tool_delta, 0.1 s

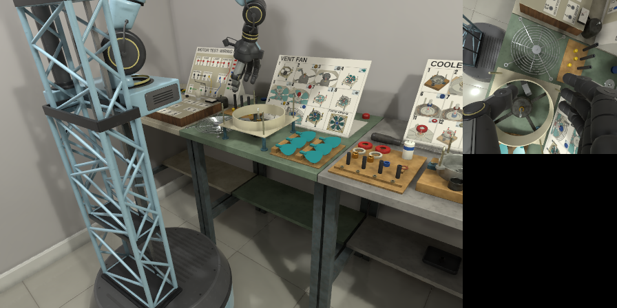R 17 311 1273, -22 94 27, 46 -14 88, 80, tips 0 -53 176, 30 50 178, 0 50 178, -30 50 178. Camera 1322, -4 45 89, 100 8 0

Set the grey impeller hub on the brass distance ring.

R489490495505498490499t500501500i500500500m500500500r500500500
